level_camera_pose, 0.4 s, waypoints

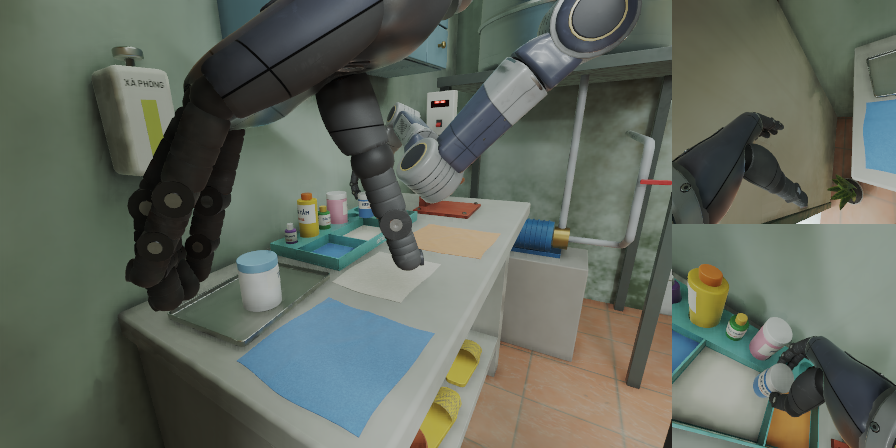R 79 199 942, 0 100 -1, -75 1 66, 38, tips 15 20 124, 24 74 126, 6 72 125, -10 43 56, -22 42 51. L -23 67 164, 0 100 0, 100 0 6, 96, tips 15 12 123, 21 -106 124, 4 -106 125, -13 -107 122, -28 -104 102. Base. Camera 312, -2 29 96, 100 5 0
R520550486500600499425501566038t500500500i500500500m500500500r500500500l500500500 L494517291500600500600500506096t500500500i500500500m500500500r500500500l500500500 B500500500

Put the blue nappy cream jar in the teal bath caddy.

R511551504500600500432500573023t502523495i498487497m500489496
